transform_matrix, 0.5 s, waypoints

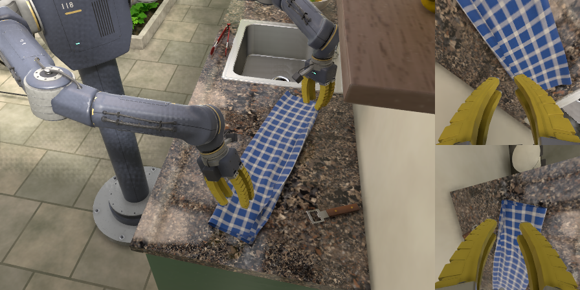R 827 48 109, 40 15 -90, -80 -42 -43, 43. L 666 515 93, 12 0 -99, -99 -1 -12, 27. Camera 1191 -277 837, -55 40 -73, 59 81 0
right matrix: 0.449 -0.798 0.403 0.827 -0.892 -0.424 0.153 0.048 0.049 -0.428 -0.902 0.109; gripper: 0.043
left matrix: 0.006 -0.993 0.116 0.666 -1.000 -0.006 -0.004 0.515 0.005 -0.116 -0.993 0.093; gripper: 0.027

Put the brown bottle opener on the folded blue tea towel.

right matrix: 0.462 -0.875 0.147 0.710 -0.887 -0.458 0.063 -0.031 0.013 -0.160 -0.987 0.142; gripper: 0.042
left matrix: -0.576 -0.709 0.407 0.767 -0.777 0.629 -0.004 0.421 -0.253 -0.318 -0.914 0.094; gripper: 0.007
